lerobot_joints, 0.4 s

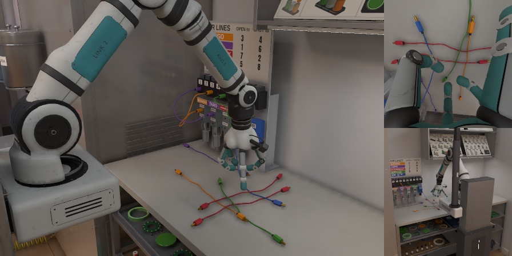R joints 1 34 104 7 35 -129, 619 6 124, 11 7 -99, -54 84 0, 35, tips 0 -26 132, 112 -36 129, 15 21 132, -15 21 133, -113 -36 129. Torso joints 764. Base. Camera -85 -710 594, 55 77 -32, 81 -58 0
{"j1.pos": 1.3, "j2.pos": 34.3, "j3.pos": 104.0, "j4.pos": 7.0, "j5.pos": 35.4, "j6.pos": -129.2, "grip.pos": 22, "thumb_x.pos": 0.0, "thumb_y.pos": -25.9, "thumb_z.pos": 132.1, "index_x.pos": 112.3, "index_y.pos": -36.4, "index_z.pos": 129.4, "middle_x.pos": 15.2, "middle_y.pos": 20.7, "middle_z.pos": 132.2, "ring_x.pos": -14.9, "ring_y.pos": 20.5, "ring_z.pos": 132.8, "little_x.pos": -112.8, "little_y.pos": -36.3, "little_z.pos": 129.2, "t1.pos": 763.7, "forward.pos": 0.0, "left.pos": 0.0, "turn_left.pos": 0.0}

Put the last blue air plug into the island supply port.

{"j1.pos": 5.1, "j2.pos": 49.8, "j3.pos": 82.0, "j4.pos": 1.5, "j5.pos": 47.4, "j6.pos": -156.4, "grip.pos": 23, "thumb_x.pos": 0.0, "thumb_y.pos": -26.0, "thumb_z.pos": 132.1, "index_x.pos": 113.1, "index_y.pos": -36.6, "index_z.pos": 129.7, "middle_x.pos": 14.7, "middle_y.pos": 20.2, "middle_z.pos": 132.9, "ring_x.pos": -15.0, "ring_y.pos": 20.8, "ring_z.pos": 133.0, "little_x.pos": -112.2, "little_y.pos": -36.5, "little_z.pos": 128.9, "t1.pos": 763.7, "forward.pos": -0.1, "left.pos": -0.1, "turn_left.pos": 0.0}
